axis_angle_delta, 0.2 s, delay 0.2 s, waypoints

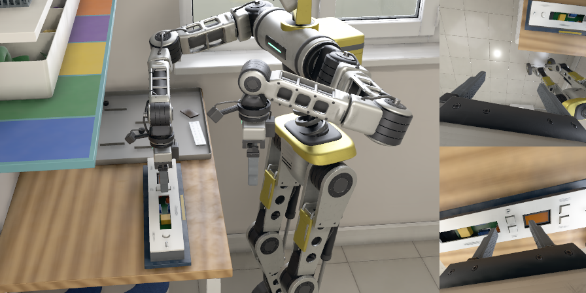R 449 5 75, 0 0 -100, -27 -96 0, 66. L 358 380 319, 0 0 -100, -42 -91 0, 110. Base. Camera 894 1469 1075, -33 -80 -51, -92 39 -1

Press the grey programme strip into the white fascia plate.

right position: -0.8 -1.4 1.7; rotation: 0.00 0.06 1.00 3.9; gripper: 6.1
left position: 0.0 0.0 0.0; rotation: 0.14 -0.55 0.82 0.7
base: 0.0 0.0 0.0
